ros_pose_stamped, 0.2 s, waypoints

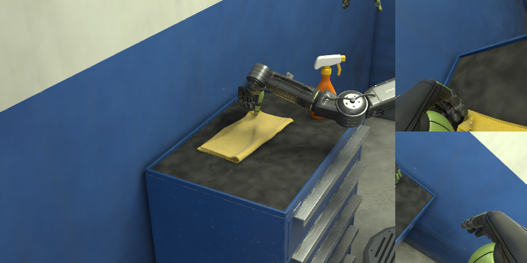R 357 59 336, 0 0 -100, 100 0 0, 96, tips 15 -12 123, 21 106 124, 4 106 125, -13 107 122, -28 104 102. L 609 371 30, 9 -10 -99, -64 76 -14, 23, tips 15 -28 124, 21 -65 125, 4 -66 125, -13 -66 122, -27 -67 110. Camera -159 1861 867, 49 -72 -48, -84 -54 -6
right_pose: {position: {x: 0.3568, y: 0.0589, z: 0.3363}, orientation: {x: -0.707, y: -0.707, z: 0.001, w: 0.000}}
right_gripper: {position: 0.0960}
right_thumb: {thumb_x: 0.0149, thumb_y: -0.0120, thumb_z: 0.1231}
right_index: {index_x: 0.0211, index_y: 0.1056, index_z: 0.1242}
right_middle: {middle_x: 0.0039, middle_y: 0.1063, middle_z: 0.1253}
right_ring: {ring_x: -0.0126, ring_y: 0.1067, ring_z: 0.1216}
right_little: {little_x: -0.0282, little_y: 0.1043, little_z: 0.1022}
left_pose: {position: {x: 0.6090, y: 0.3707, z: 0.0298}, orientation: {x: -0.341, y: 0.937, z: -0.063, w: 0.025}}
left_gripper: {position: 0.0226}
left_thumb: {thumb_x: 0.0151, thumb_y: -0.0280, thumb_z: 0.1244}
left_index: {index_x: 0.0208, index_y: -0.0654, index_z: 0.1251}
left_middle: {middle_x: 0.0037, middle_y: -0.0657, middle_z: 0.1254}
left_ring: {ring_x: -0.0126, ring_y: -0.0657, ring_z: 0.1216}
left_little: {little_x: -0.0271, little_y: -0.0673, little_z: 0.1096}

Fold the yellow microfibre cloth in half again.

left_pose: {position: {x: 0.6210, y: 0.3561, z: 0.0312}, orientation: {x: -0.341, y: 0.938, z: -0.063, w: 0.025}}
left_gripper: {position: 0.0227}
left_thumb: {thumb_x: 0.0151, thumb_y: -0.0282, thumb_z: 0.1241}
left_index: {index_x: 0.0209, index_y: -0.0659, index_z: 0.1250}
left_middle: {middle_x: 0.0040, middle_y: -0.0662, middle_z: 0.1259}
left_ring: {ring_x: -0.0121, ring_y: -0.0661, ring_z: 0.1216}
left_little: {little_x: -0.0271, little_y: -0.0675, little_z: 0.1097}
